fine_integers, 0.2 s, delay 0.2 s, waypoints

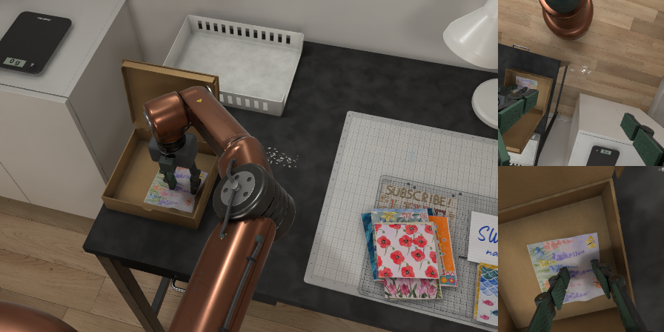R 682 -31 776, 0 1 -100, 1 -100 -1, 48. L 520 280 1182, 0 0 -100, 0 100 0, 138. Camera 59 -431 1926, 52 19 -83, 28 -96 -5
68203,-3093,77623,-31350,-86,-30,4835,51953,28012,118208,14,-31407,4,13799

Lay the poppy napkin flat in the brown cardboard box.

68478,-4070,85623,-31399,-74,18,4977,51981,28016,118268,12,-31407,-3,13800
